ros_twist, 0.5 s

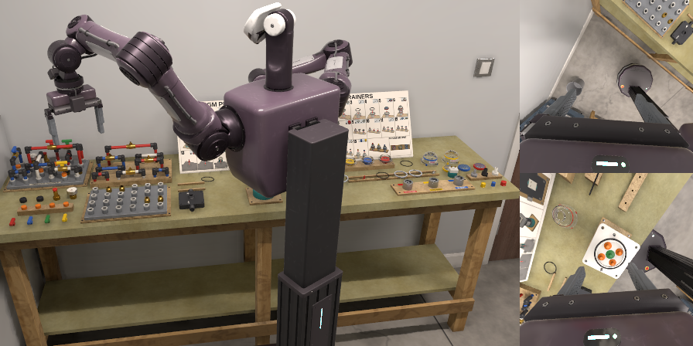R 405 -215 195, 0 0 -100, -100 -9 0, 80. L 313 465 497, 0 0 -100, 0 -100 0, 110. Base. Camera -944 857 1064, 68 -55 -49, -62 -78 0

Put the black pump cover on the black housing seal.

right_twist: {linear: {x: 0.109, y: 0.197, z: -0.005}, angular: {x: -0.01, y: 0.00, z: 0.81}}
right_gripper: {position: 0.110}
left_twist: {linear: {x: 0.002, y: 0.003, z: -0.002}, angular: {x: 0.00, y: 0.00, z: 0.00}}
left_gripper: {position: 0.110}
cmd_vel: {linear: {x: 0.000, y: 0.000}, angular: {z: 0.000}}
